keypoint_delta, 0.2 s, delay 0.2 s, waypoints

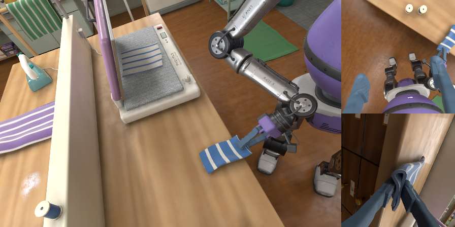R 115 636 311, -81 54 -25, -52 -84 -16, 5. L 261 266 75, 0 100 0, -88 0 47, 100. Camera 657, -16 79 59, 98 20 0

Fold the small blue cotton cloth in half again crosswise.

R462451487545545516542561514 L500501500
